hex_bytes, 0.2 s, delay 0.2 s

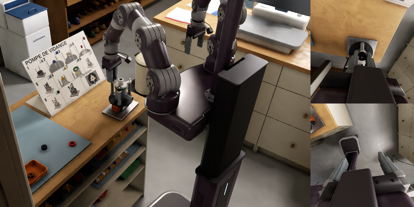R 245 850 1540, 0 100 0, 67 0 74, 94. L -156 987 1434, 0 100 0, 52 0 85, 25. Base. Camera 1159, 4 62 78, 100 -6 0

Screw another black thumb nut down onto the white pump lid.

8008008008008008000007F27F9801802801D35FFF800800800
